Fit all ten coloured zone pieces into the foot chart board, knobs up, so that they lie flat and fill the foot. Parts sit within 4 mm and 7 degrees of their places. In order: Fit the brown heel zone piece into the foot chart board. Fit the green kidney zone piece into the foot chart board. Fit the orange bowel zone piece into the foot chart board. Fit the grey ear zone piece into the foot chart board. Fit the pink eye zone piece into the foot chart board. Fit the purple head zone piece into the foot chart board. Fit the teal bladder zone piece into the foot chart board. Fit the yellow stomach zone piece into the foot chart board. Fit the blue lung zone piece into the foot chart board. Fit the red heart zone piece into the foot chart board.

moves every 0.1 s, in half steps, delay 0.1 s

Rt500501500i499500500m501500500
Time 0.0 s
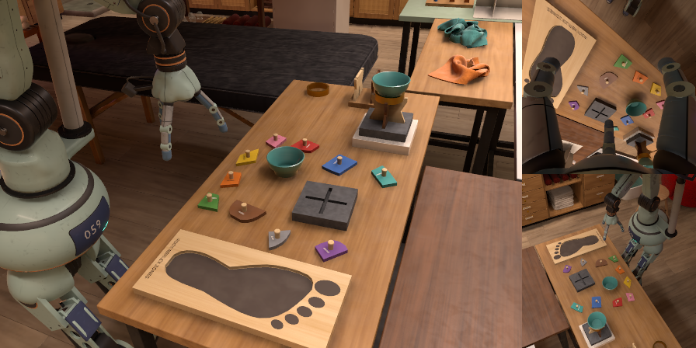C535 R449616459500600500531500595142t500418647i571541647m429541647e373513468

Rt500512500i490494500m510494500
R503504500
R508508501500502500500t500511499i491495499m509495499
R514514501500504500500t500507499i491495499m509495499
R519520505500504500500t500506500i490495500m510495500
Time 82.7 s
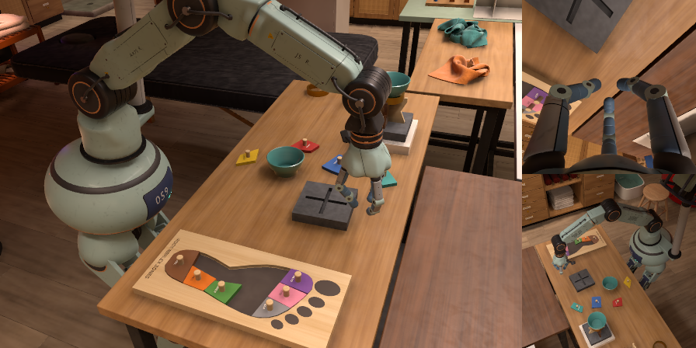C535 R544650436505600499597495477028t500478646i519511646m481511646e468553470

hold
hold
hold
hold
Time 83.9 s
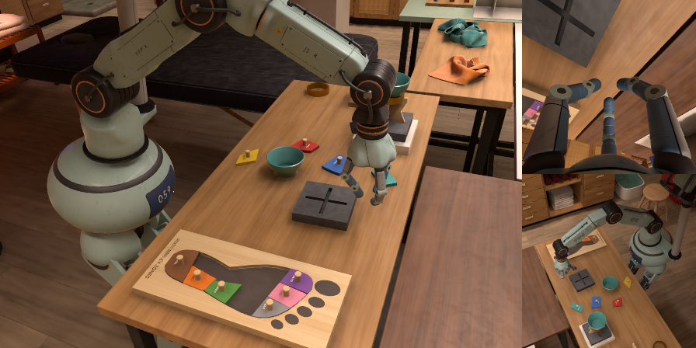C535 R547650446504600499593496464028t500478646i519511646m481511646e470553475

R523502559501524502500
R525502560501526502500
R526502562501526502500
R526502562503524500500
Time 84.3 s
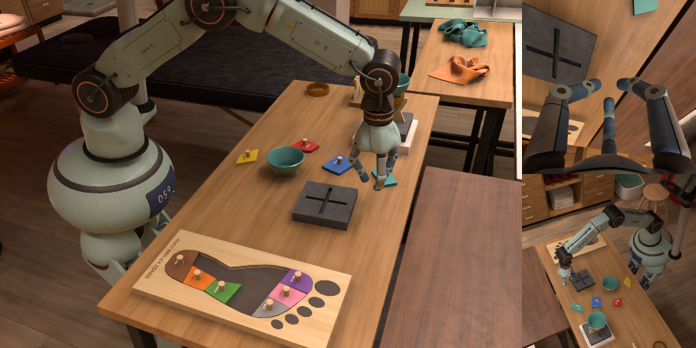C535 R553650459503600499585497447028t500478646i519511646m481511646e473555481

R525500560502524499500
R526500559500524500500
R527500561501524502500
R526504562501524502500
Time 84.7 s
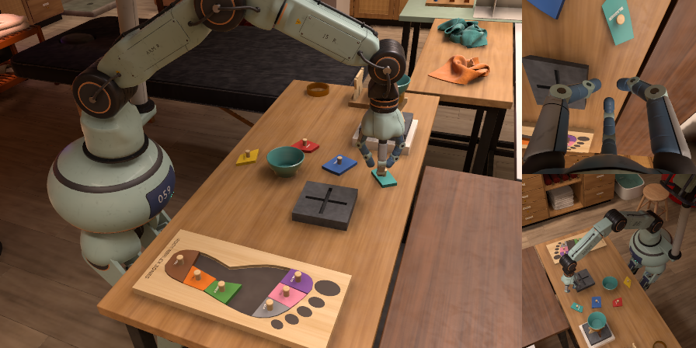C535 R558650472502600499574498432028t500478646i519511646m481511646e477558487

R525508560501526502500
R525510560501526502500
R523516559501524502500
R521528550501524502500
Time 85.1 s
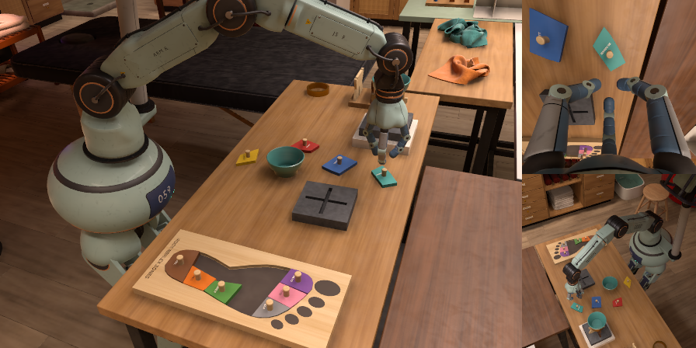C535 R563653485501600500560499420028t500478646i519511646m481511646e481563493

R517538538501522502500
R512538524500516500500
R507534512500508500500
R503526503500504500500
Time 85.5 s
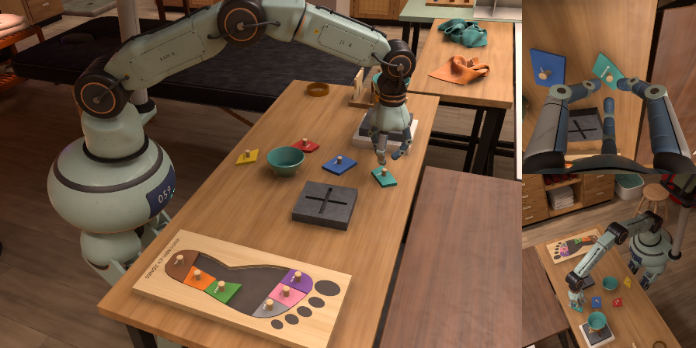C535 R566661491500600500549500413028t500478646i519511646m481511646e484570496

R501516502
R500516500
R500520500
R499522498
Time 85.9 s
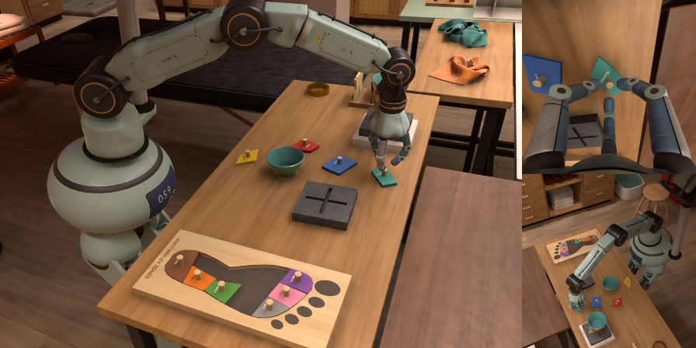C535 R566665491500600500548500413028t500478646i519511646m481511646e485572496

R499522498
R499520498
R500518500
R500512500
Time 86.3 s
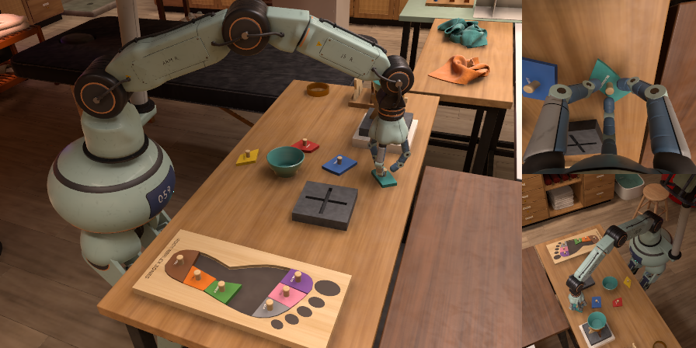C535 R566669491500600500549500413028t500478646i519511646m481511646e486574496

R500508500
hold
hold
hold
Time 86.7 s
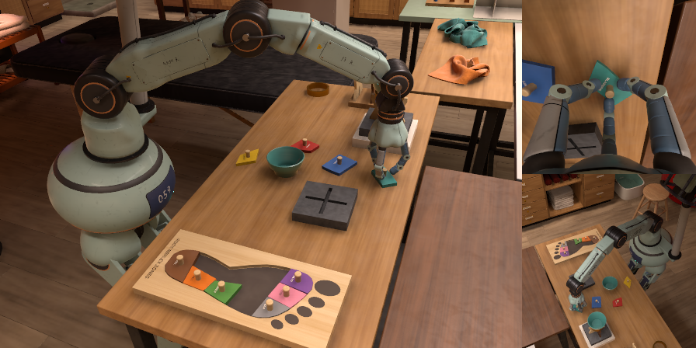C535 R566670491500600500549500413028t500478646i519511646m481511646e486574496

Rt500505500i496498500m504498500
hold
Rt500505500m504498500
Rt500505500i496498500m504497500
Rt500505500i496498500m504497500
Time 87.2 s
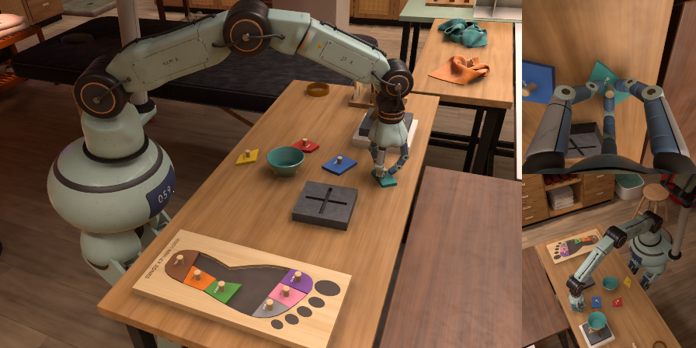C535 R566670491500600500549500413018t500484646i515509646m485509647e486574496

Rt500505500i496498500m504497500
Rt500505500i496498500m504497500
Rt500505500i496498500m505498500
Rt500501499i499499499m502499499
